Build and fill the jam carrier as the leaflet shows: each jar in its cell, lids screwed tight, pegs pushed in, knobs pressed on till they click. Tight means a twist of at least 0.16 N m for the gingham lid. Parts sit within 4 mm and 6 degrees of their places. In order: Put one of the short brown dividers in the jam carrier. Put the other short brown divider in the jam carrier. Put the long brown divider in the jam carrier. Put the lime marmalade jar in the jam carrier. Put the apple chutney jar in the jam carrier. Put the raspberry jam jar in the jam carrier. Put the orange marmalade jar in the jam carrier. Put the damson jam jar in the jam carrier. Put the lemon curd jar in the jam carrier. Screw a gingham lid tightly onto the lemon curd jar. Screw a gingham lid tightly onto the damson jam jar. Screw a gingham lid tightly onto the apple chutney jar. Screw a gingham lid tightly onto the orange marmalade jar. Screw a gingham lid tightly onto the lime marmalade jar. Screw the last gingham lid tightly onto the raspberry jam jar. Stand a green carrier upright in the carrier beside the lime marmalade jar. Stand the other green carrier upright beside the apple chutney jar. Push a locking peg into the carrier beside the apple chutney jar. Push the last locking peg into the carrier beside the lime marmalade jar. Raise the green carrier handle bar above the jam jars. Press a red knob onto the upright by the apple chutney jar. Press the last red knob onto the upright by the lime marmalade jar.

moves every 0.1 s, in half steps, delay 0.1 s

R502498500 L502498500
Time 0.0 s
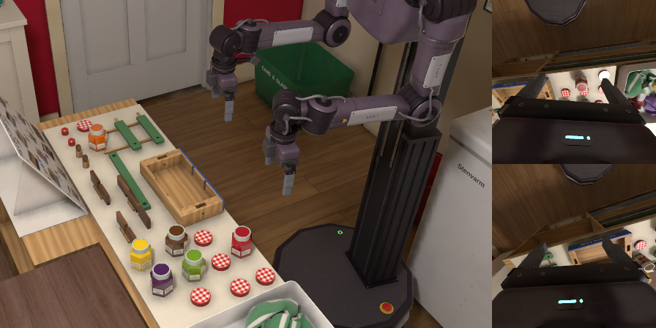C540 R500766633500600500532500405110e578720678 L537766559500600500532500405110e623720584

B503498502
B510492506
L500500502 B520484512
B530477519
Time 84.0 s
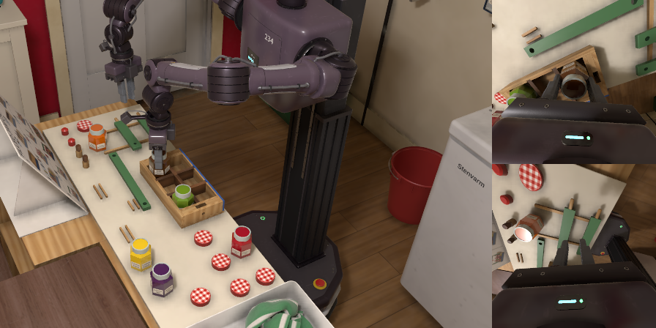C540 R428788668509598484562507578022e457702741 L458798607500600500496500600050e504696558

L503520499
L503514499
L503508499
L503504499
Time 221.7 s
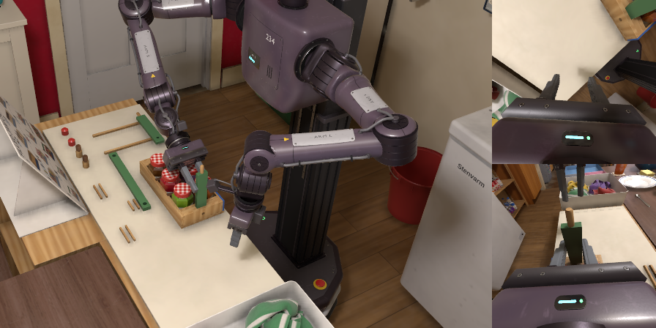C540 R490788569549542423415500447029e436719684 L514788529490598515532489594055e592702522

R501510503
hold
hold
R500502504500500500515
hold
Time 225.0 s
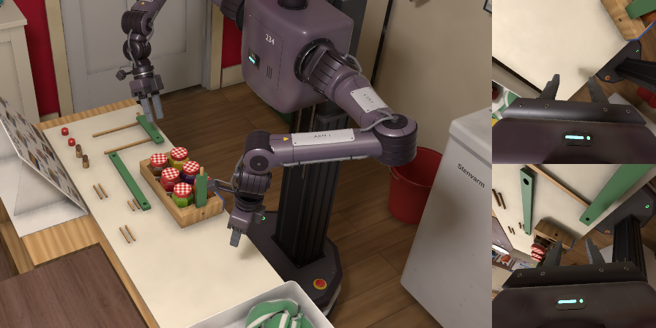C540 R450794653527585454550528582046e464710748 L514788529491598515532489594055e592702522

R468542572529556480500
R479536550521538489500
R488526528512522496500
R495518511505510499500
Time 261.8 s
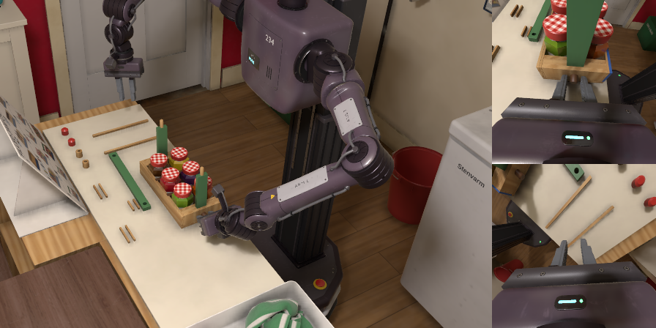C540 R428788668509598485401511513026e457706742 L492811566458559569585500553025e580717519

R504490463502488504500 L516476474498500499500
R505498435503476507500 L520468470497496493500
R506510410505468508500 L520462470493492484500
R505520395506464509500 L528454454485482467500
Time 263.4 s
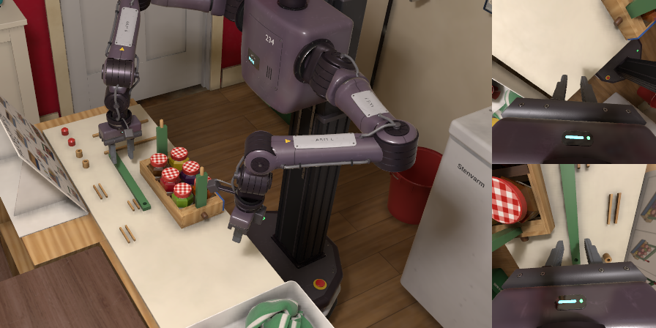C540 R430803614500600500413500450041e436702682 L514788528490598515532489594025e593706522

hold
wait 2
R500498504 L500496504
R499500506
L500498504
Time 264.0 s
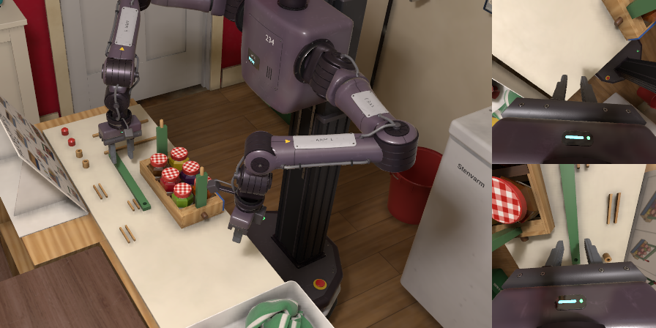C540 R430803614500600500413500450041e436702682 L514788528490598515532489594025e593706522

hold
hold
hold
R501522505
R501544505
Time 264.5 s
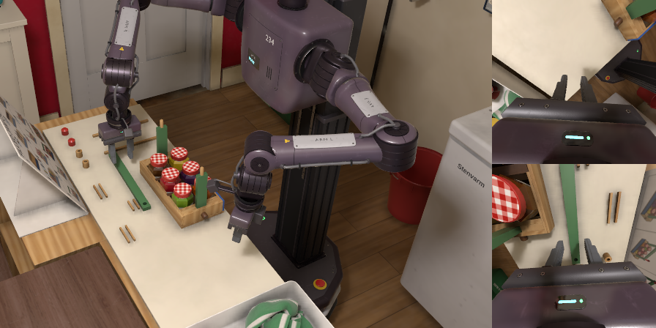C540 R430803615500600500413500450041e436702682 L514788529490598515532489594025e593706522

R501550505 L501498503
R501544503
R501530503
R501514503
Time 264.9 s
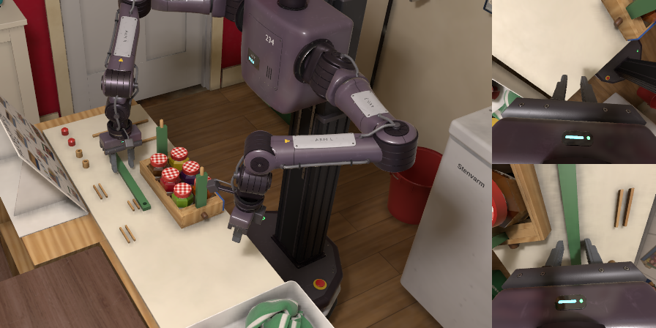C540 R430814615500600500413500450041e436708680 L514788529490598515532489594025e593706522

R501504503
hold
R501500503502502501500
R502500501502502501460
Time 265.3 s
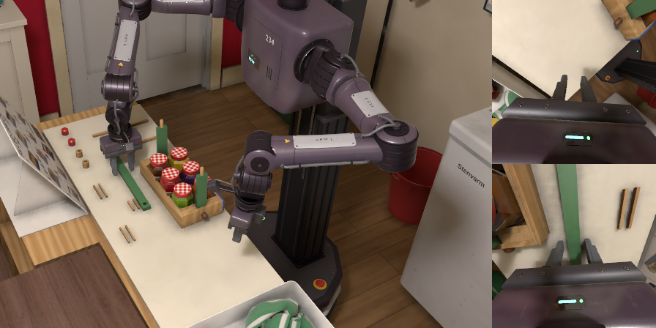C540 R430816615500600500413500450041e436709679 L514788529490598515532489594025e593706522

R502498501500500500500
hold
hold
hold
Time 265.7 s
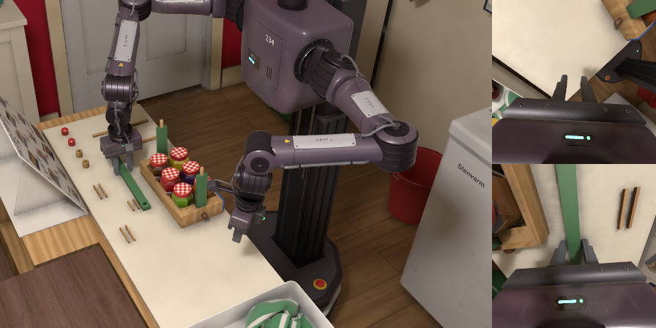C540 R430816615500600501413500451024e436709679 L514788529490598515532489594025e593706522

hold
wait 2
R501480503
R503456499
R506432490
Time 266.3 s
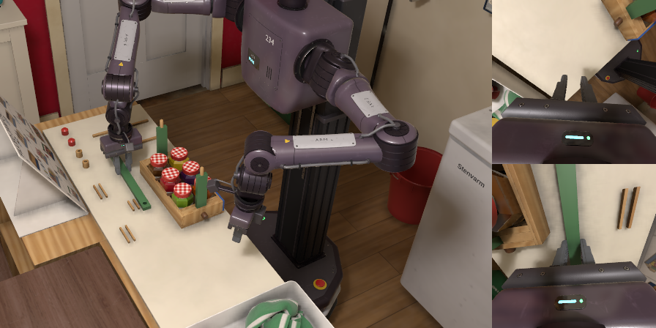C540 R430814615500600501413500451023e436708680 L514788529490598515532489594025e593706522

R513414482500498500500
R526402473e506448490
R538402472500498500500e514432478
R552406473e517432475
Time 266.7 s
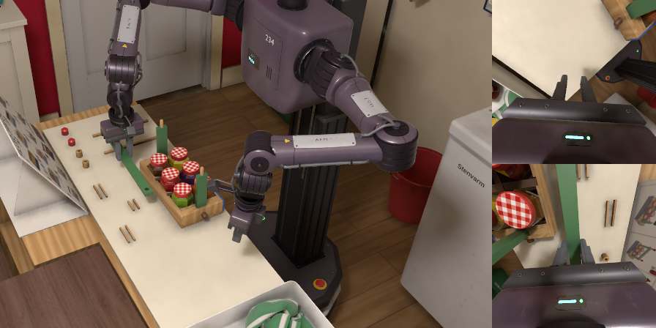C540 R434794610500600500413500450023e437695679 L514788529490598515532489594025e593706522

R560410478500498500500e522434476
R570416484e527428479
R579422490501498498500e529432483
R583432495e530440486
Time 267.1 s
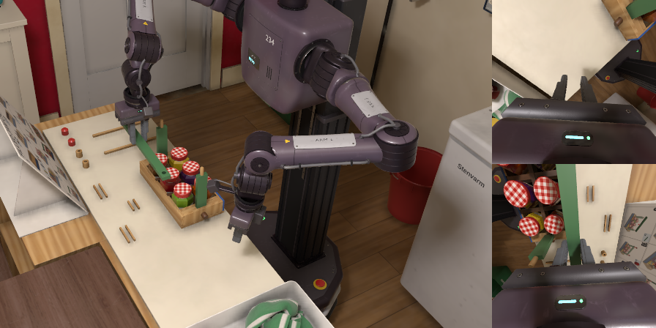C540 R446776605499600500414499449023e441683676 L514788529490598515532489594025e593706522

R584444500501498498500e530446490
R572462504
R555482506500498500500
R530504504
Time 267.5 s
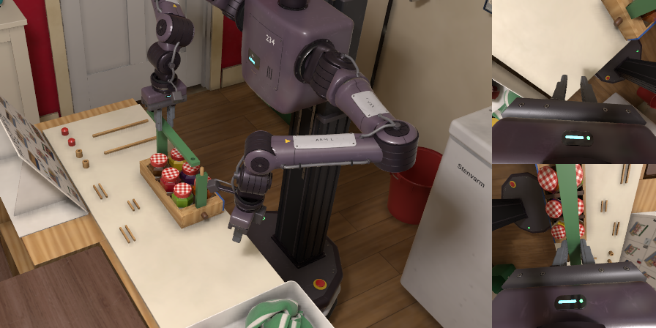C540 R464764605499600501415500448023e447671674 L514788529490598515532489594025e593706522

R512516503
R503516502
R501510503498500499500
R501504503
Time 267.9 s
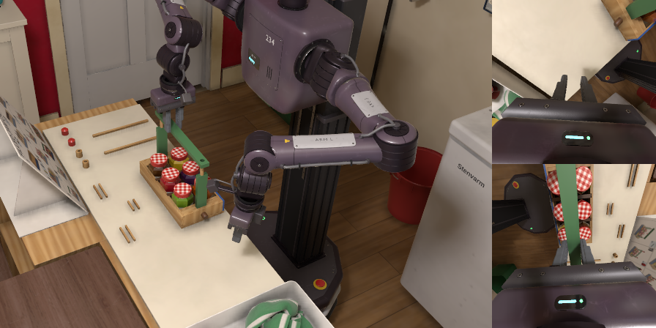C540 R468766605499600501415500447023e447672672 L514788529490598515532489594025e593706522

hold
hold
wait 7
R501500505
R501502505
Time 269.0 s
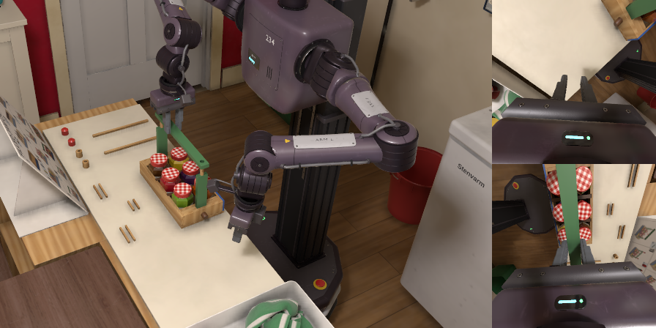C540 R468767605500600500415500447023e447673672 L514788529490598515532489594025e593706522

R501504505502500501500
R501508505
R501510503
R501510503
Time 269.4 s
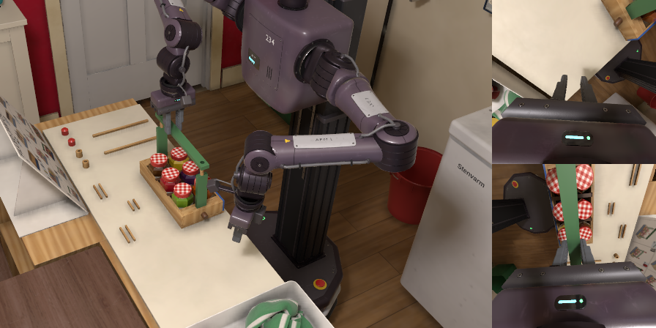C540 R468768606499600501415500447023e447673672 L514788529490598515532489594025e593706522

R501510503
R501510503
R501510503
R501510503
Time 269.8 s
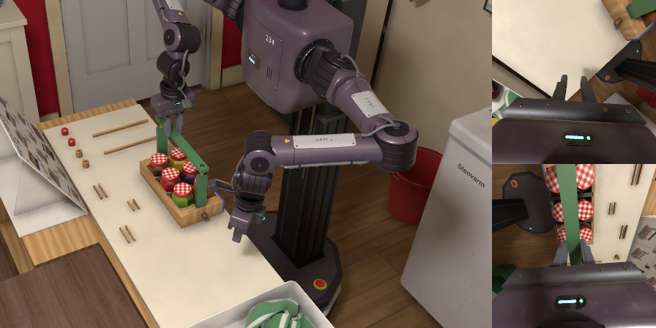C540 R468771606499600501415500447023e446675671 L514788529490598515532489594025e593706522

R501510503
R501510503
R501510503
R501508503
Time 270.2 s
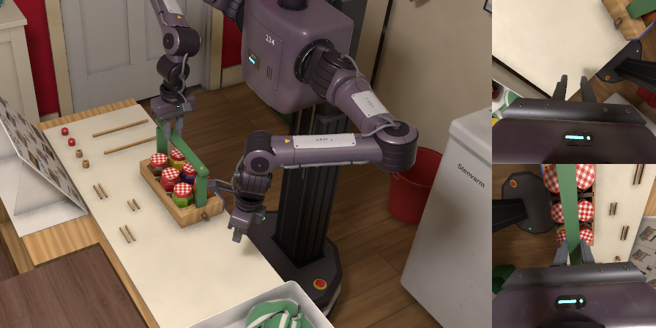C540 R468773606499600501415500447023e446676670 L514788529490598515532489594025e593706522

R501508503
R501508503
hold
R502500504500500500500
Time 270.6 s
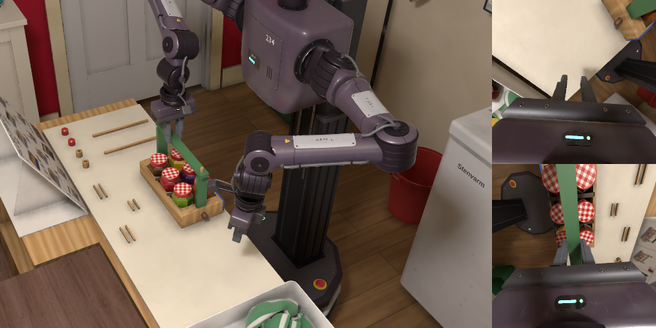C540 R468776605500600501415500447023e445677670 L514788529490598515532489594025e593706522

hold
hold
R501502503500500500517
hold
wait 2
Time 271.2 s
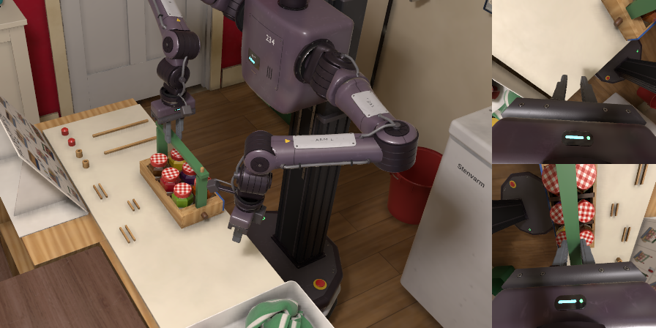C540 R468776605500600501415500447027e445677670 L514788529490598515532489594025e593706522

R501498503
hold
hold
hold
R501480503500500500503
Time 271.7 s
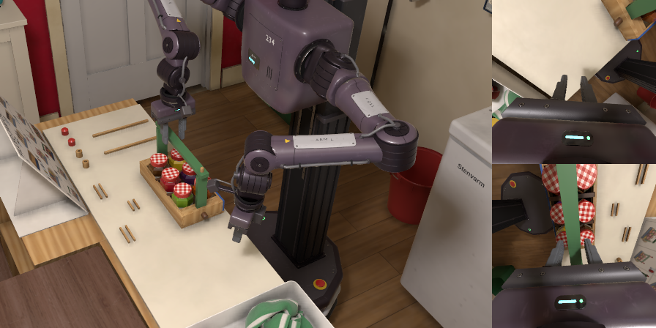C540 R468776606500600501415500447040e445677670 L514788529490598515532489594025e593706522

R498462503
R481462507
R462472512
R431486521500500500503
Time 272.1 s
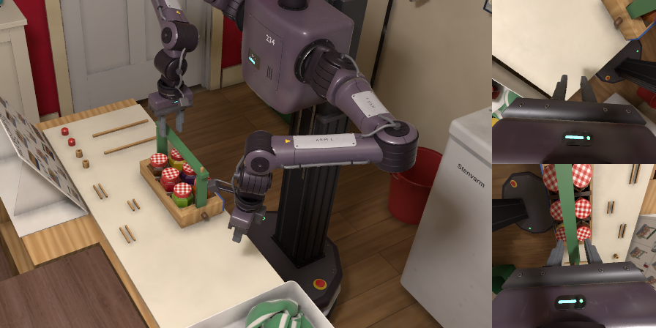C540 R465769606500600501415500447043e446675673 L514788529490598515532489594025e593706522

R404502530500500500495e492498540
R393514538
R390520543
R392528546
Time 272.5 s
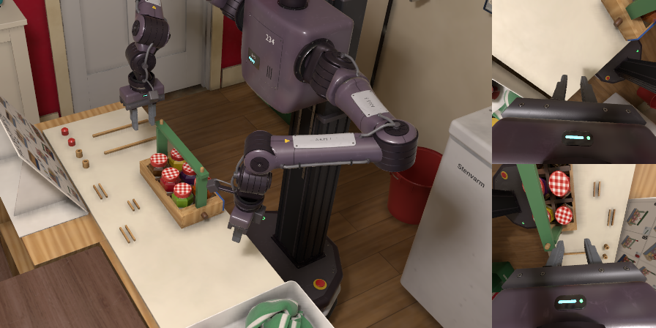C540 R444770613500600501415501447038e444674681 L514788529490598515532489594025e593706522

R395532549
R398536552
R400538556499500502500e485536524
R403540558e485540524
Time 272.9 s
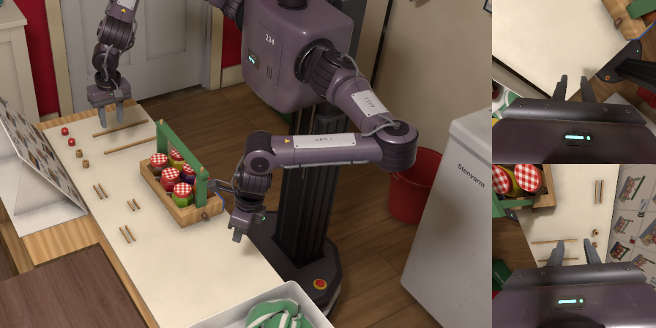C540 R420778623500600501415501447038e441679689 L514788529490598515532489594025e593706522

R406542562e483550520
R409544564e486546515
R413548566e488548512
R418550569e489550507
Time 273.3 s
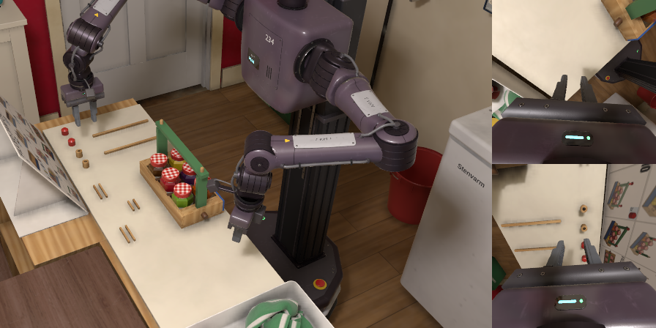C540 R399788637500600501415500447038e438689694 L514788529490598515532489594025e593706522

R423552572
R433552571
R444550564
R463540550
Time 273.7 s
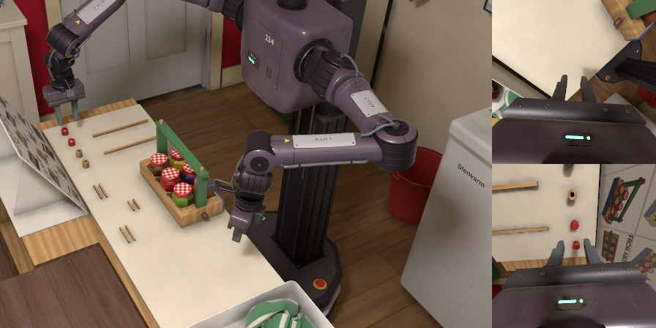C540 R383800652500600501415500447038e436698696 L514788529490598515532489594025e593706522

R478526531
R490516517
R496508507
R502504504500500500500
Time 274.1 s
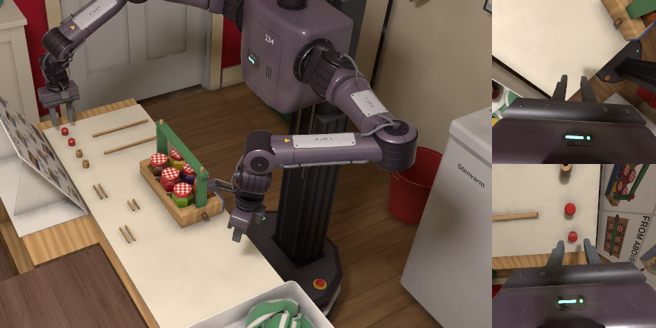C540 R378806658500600500415500447038e436703695 L514788529490598515532489594025e593706522

hold
hold
R502498501
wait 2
R503498499
hold
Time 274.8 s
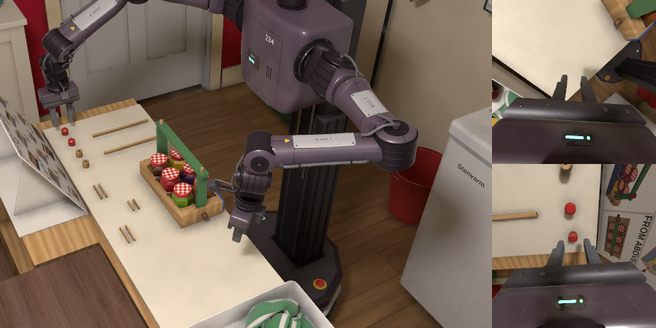C540 R378806658500600500415500447038e436703695 L514788529490598515532489594025e593706522

hold
hold
R505516503
R508534502498500499500
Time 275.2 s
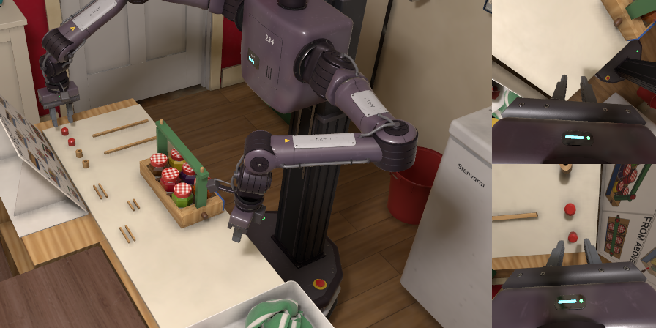C540 R378806658500600500415500447038e436703695 L514788529490598515532489594025e593706522

R504536500
R502530501
R502520501
R502510501
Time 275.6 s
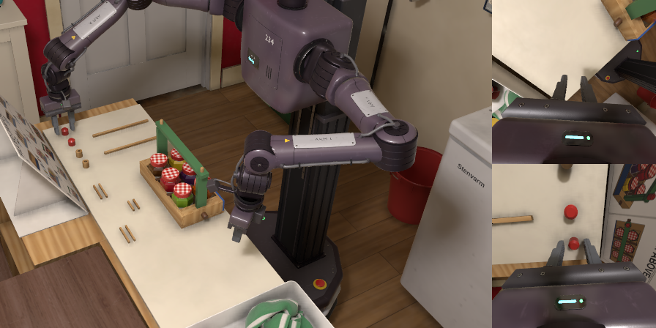C540 R378814658501600500415500447038e435708693 L514788529490598515532489594025e593706522

hold
hold
R503498502499500502462
hold
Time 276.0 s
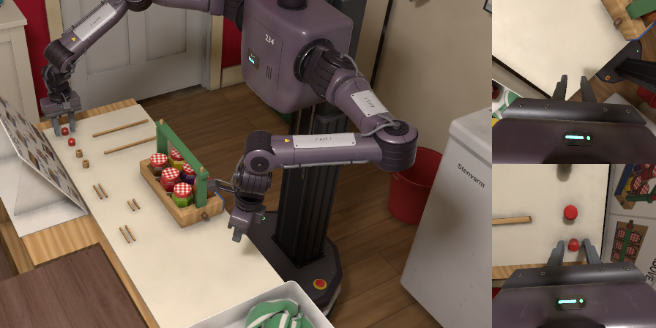C540 R378815658500600500415500447038e435708693 L514788529490598515532489594025e593706522

hold
hold
hold
hold
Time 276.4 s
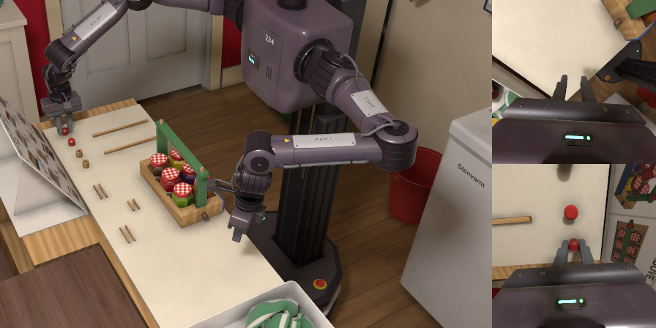C540 R378815658500600499415499447021e435708694 L514788529490598515532489594025e593706522

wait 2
R508486498
R518470494
R540456485
R562450475
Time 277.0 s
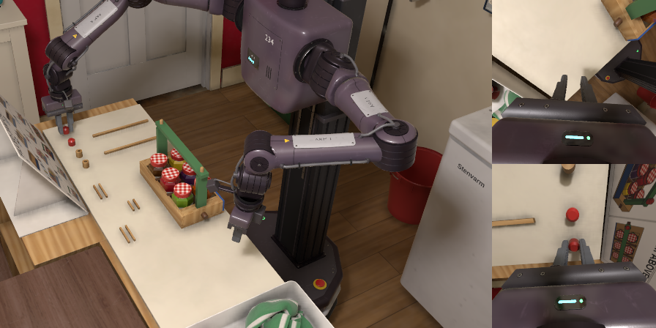C540 R381811657500600499415499447021e436704698 L514788529490598515532489594025e593706522

R579442466
R590436461
R593436459
R593438459
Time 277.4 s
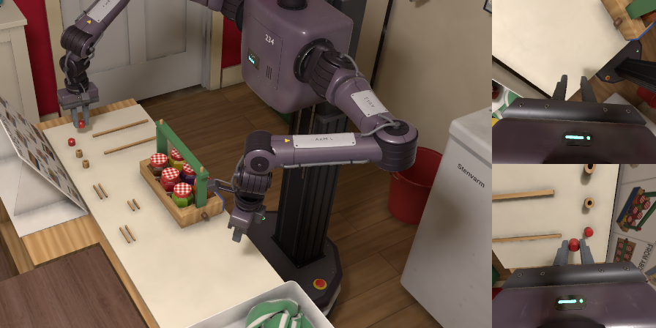C540 R396800650499600499415499447021e438698705 L514788529490598515532489594025e593706522

R594440457e507466500
R594440457e505468491
R596440458
R596440458
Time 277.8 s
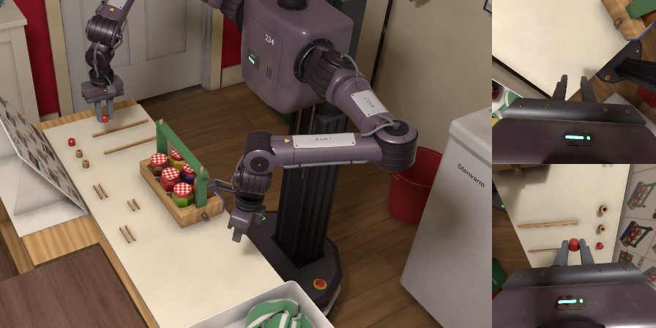C540 R417786640499600499415499447021e440691707 L514788529490598515532489594025e593706522

R594442457e507458469
R595442455e512442461
R597444456e517440454
R596446458e517450454
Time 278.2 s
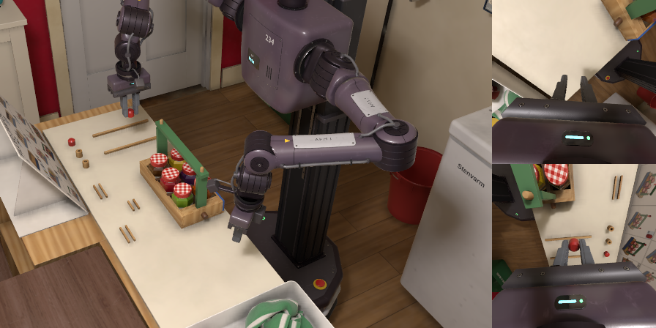C540 R438773630499600499415499447021e441682702 L514788529490598515532489594025e593706522

R583454464e512466458
R567468471e513470463
R542490481e511476471
R521508492e505490480
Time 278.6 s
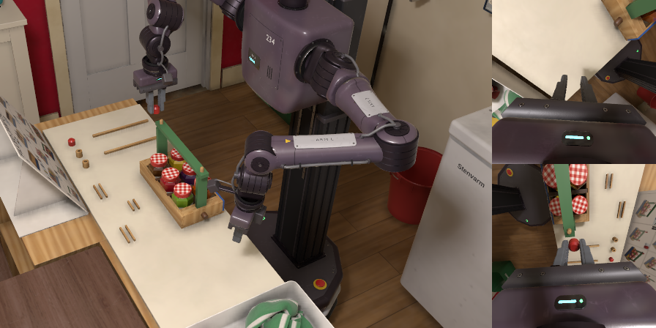C540 R456763622499600500415499447021e445672693 L514788529490598515532489594025e593706522

R507512500e501498491
R501510503
hold
hold
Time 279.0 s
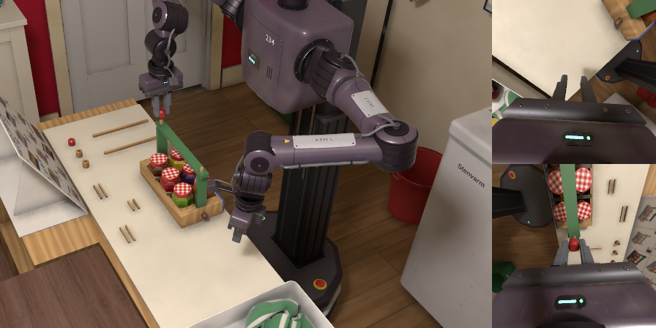C540 R458765621500600500415499447021e446671690 L514788529490598515532489594025e593706522

hold
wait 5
R500500504
hold
hold
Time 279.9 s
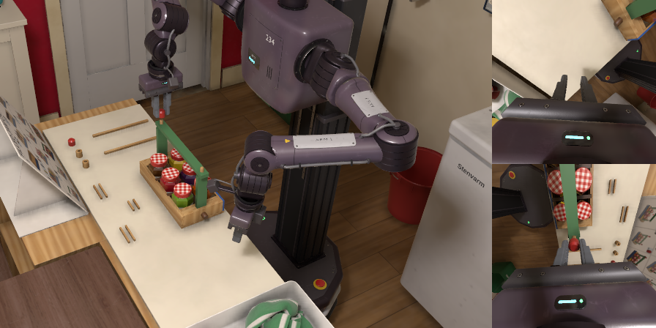C540 R458766621500600500415499447021e446671690 L514788529490598515532489594025e593706522

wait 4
R501500503
R502502501
R502506501
R501508503
R501510503
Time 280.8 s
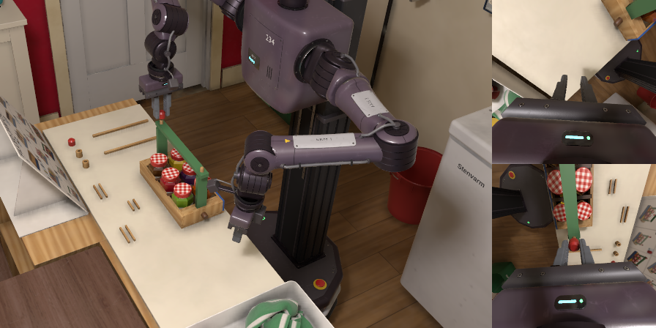C540 R458767620500600500415500447021e445671690 L514788529490598515532489594025e593706522

R501510503
R501510503
R501510503
R501510503
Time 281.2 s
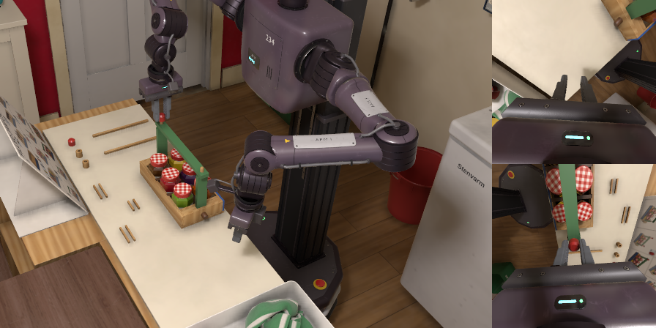C540 R458769620500600500415500447021e445672689 L514788529490598515532489594025e593706522

R501510503
R501510503
R502510504
R502508504
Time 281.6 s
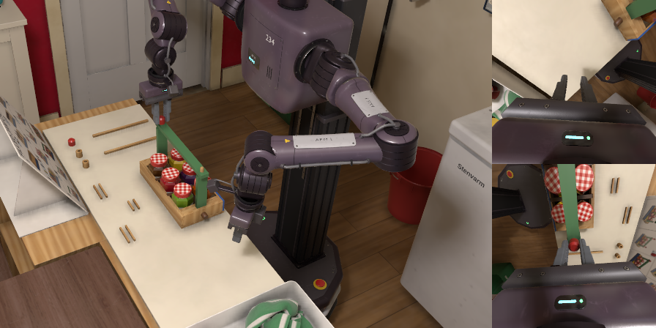C540 R458772620500600499415499447021e444674688 L514788529490598515532489594025e593706522

hold
hold
R501500503
hold
hold
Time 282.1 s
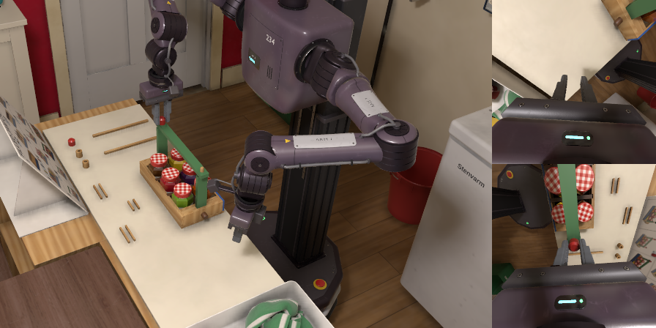C540 R459772620500600499415499447021e444674689 L514788529490598515532489594025e593706522

hold
R501500503
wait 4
R501498503500500500515
hold
hold
hold
